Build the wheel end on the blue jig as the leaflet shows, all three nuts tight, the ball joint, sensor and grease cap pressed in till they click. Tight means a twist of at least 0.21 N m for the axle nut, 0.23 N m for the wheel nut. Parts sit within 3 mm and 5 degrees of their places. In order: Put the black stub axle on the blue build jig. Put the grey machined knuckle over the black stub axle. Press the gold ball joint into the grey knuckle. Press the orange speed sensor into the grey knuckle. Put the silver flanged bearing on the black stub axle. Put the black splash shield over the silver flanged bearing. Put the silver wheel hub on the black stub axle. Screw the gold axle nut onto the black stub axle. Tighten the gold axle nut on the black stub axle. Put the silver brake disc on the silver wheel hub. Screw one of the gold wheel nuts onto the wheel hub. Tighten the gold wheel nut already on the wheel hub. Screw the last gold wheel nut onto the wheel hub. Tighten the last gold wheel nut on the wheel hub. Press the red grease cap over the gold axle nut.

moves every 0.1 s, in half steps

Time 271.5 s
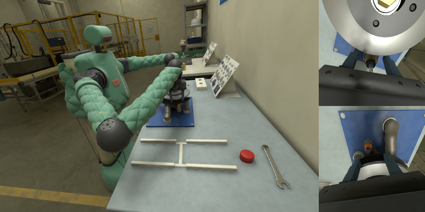C527 R516600462498599512400499495060e450572353 L514600517501599488400500497061e523562648

R496490522 L497490483
R496492522 L497492483
R496494522 L499494484
R496494522 L499494484
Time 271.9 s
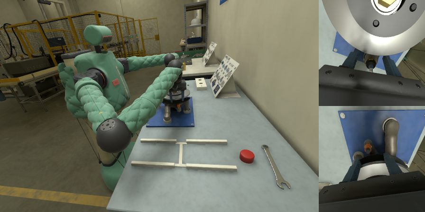C527 R516601462498599512400499495060e450572353 L514601517501599488400500497061e523563648

R496494522 L497492483
R496496522 L497492483
R496496522 L497492483
R496494522 L499492484
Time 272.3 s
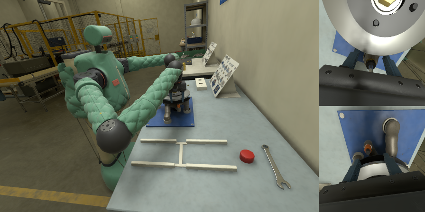C527 R516602462498599512400499495060e449573353 L514602517501599488400500497061e523563648

R496492522 L500494482
R496494522
R494494522 L498494481
R494494522 L498494481
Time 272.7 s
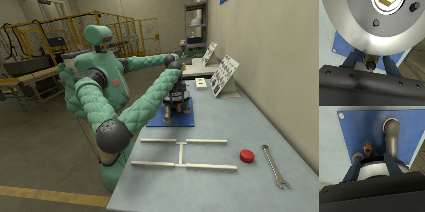C527 R516603462498599512400499495060e449573352 L514603517501599488400500497061e523564648

R496494522
R498494523 L500492482
R498494523 L499494484
R496496522 L499494484e502504496
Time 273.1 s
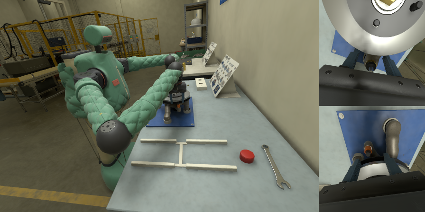C527 R516604462498599512400499495061e449573352 L514604517501599488400500497061e523565648

R496496522 L497492483
R496496522 L497494483
hold
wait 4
R496496518 L497494488
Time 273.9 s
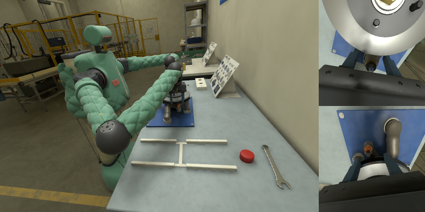C527 R516604462499599513400500495061e449574352 L514604517502599487400501497061e523564648

R496496513 L498494490
R496496509 L497496496
R496498505 L497496501
R496496500 L497494505
